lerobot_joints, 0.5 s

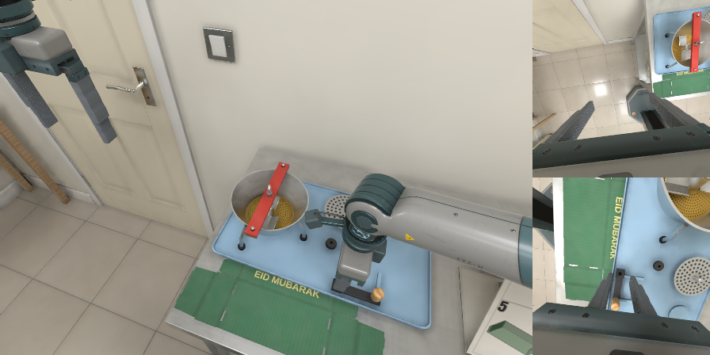R joints 108 47 -114 122 -86 74 163, 514 -228 74, 2 1 -100, 100 -1 2, 39. L joints 113 51 -75 108 116 -115 65, 495 296 354, 0 0 -100, 0 -100 0, 128. Torso joints 681. Base. Camera 223 -172 666, 63 24 -74, 34 -94 -2
{"right_j1.pos": 107.8, "right_j2.pos": 46.8, "right_j3.pos": -113.7, "right_j4.pos": 122.1, "right_j5.pos": -86.2, "right_j6.pos": 73.8, "right_j7.pos": 162.8, "right_grip.pos": 30, "left_j1.pos": 112.9, "left_j2.pos": 51.2, "left_j3.pos": -75.2, "left_j4.pos": 108.2, "left_j5.pos": 115.9, "left_j6.pos": -115.2, "left_j7.pos": 64.8, "left_grip.pos": 100, "t1.pos": 681.2, "forward.pos": 0.0, "left.pos": 0.0, "turn_left.pos": 0.0}

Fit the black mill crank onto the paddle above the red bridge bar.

{"right_j1.pos": 105.4, "right_j2.pos": 46.0, "right_j3.pos": -115.1, "right_j4.pos": 122.5, "right_j5.pos": -89.3, "right_j6.pos": 71.7, "right_j7.pos": 165.1, "right_grip.pos": 30, "left_j1.pos": 112.9, "left_j2.pos": 51.2, "left_j3.pos": -75.2, "left_j4.pos": 108.1, "left_j5.pos": 116.0, "left_j6.pos": -115.2, "left_j7.pos": 64.8, "left_grip.pos": 100, "t1.pos": 680.6, "forward.pos": 0.0, "left.pos": 0.0, "turn_left.pos": 0.0}
